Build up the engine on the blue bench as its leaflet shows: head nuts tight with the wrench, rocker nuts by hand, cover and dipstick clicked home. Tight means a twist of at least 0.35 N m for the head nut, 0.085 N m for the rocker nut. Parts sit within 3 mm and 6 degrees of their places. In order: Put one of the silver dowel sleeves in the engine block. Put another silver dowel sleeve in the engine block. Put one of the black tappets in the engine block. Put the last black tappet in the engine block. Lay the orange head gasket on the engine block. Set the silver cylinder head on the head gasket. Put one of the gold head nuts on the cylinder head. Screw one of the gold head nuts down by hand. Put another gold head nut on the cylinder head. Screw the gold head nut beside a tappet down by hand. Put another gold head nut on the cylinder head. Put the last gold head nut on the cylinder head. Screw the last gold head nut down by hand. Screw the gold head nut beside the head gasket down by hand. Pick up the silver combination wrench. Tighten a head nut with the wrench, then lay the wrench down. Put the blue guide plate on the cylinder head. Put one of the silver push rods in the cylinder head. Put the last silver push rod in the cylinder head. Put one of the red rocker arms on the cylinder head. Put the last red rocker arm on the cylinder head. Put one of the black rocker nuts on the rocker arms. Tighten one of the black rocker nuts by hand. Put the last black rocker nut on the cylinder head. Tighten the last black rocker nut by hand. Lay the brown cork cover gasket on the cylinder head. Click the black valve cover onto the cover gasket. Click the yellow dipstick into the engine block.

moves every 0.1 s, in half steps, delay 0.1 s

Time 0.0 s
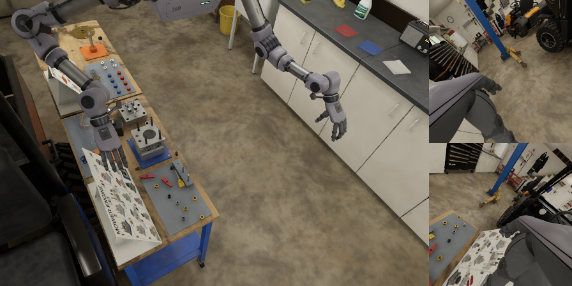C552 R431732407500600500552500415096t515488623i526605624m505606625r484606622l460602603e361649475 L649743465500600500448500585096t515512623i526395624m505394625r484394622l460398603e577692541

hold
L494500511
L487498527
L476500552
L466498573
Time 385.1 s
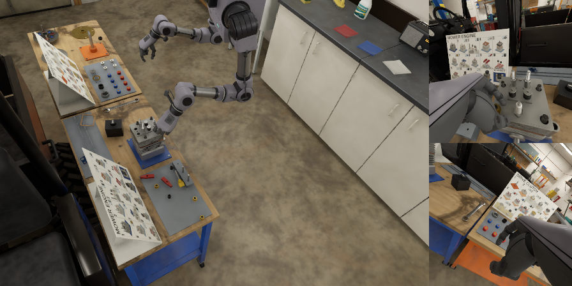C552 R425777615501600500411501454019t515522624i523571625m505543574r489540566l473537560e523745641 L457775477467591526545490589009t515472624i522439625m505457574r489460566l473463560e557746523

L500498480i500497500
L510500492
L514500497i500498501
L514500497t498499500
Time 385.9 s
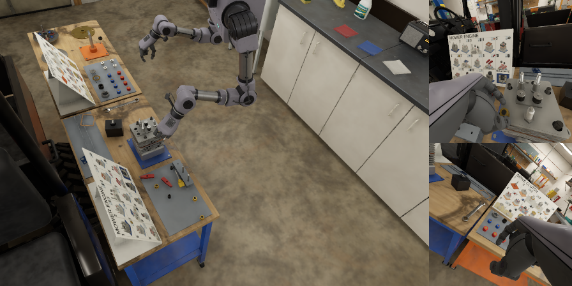C552 R425777615501600500411501454019t515522624i523571625m505543574r489540566l473537560e523745641 L459775473467590526545491589013t515475625i522436626m505457574r489460566l473463560e560745516

L505500485t499495499
L509500486t499494499
L512500491t500493499
L505500503t501493499
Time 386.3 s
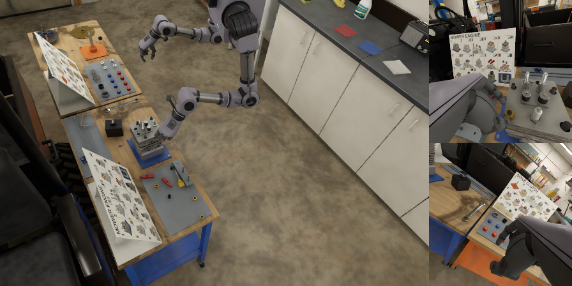C552 R425777615501600500411501454019t515522624i523571625m505543574r489540566l473537560e523745641 L461775471467591526545490589012t513473625i522435626m505457574r489460566l473463560e563744512

L496500517t501497499
L490500522t501501500
L490498521t502503501
L495500513
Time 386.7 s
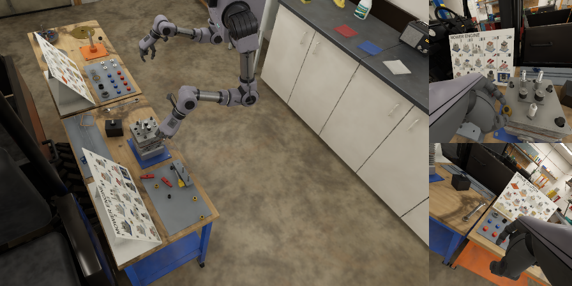C552 R425777615501600500411501454019t515522624i523571625m505543574r489540566l473537560e523745641 L461775474467591526545491589009t514470624i522435626m505457574r489460566l473463560e562744515

hold
hold
L500500500
L502500500
L510500498i500501500
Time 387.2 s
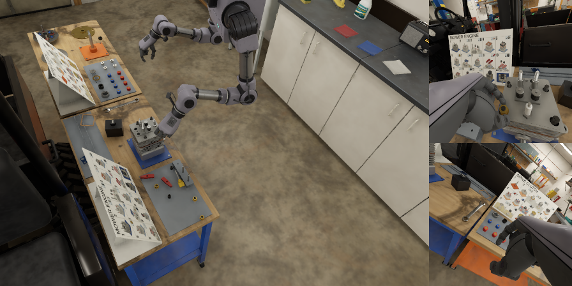C552 R425777615501600500411501454019t515522624i523571625m505543574r489540566l473537560e523745641 L460775475467591526545491589011t515472625i522435626m505457574r489460566l473463560e561745518

L520500496
L524500497
L520502500
L509500504
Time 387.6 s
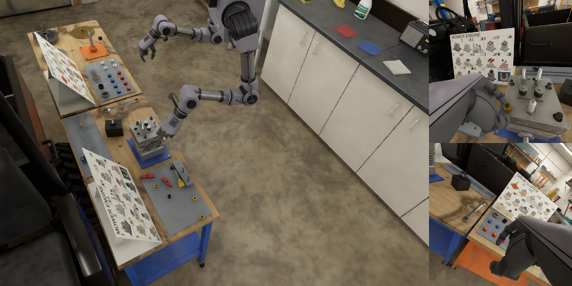C552 R425777614501600500411501454019t515522624i523571625m505543574r489540566l473537560e523745641 L463775474467591526545491589011t515472625i522435626m505457574r489460566l473463560e565744516

L495500507
L487500507
L485500505i500501499
L483500506
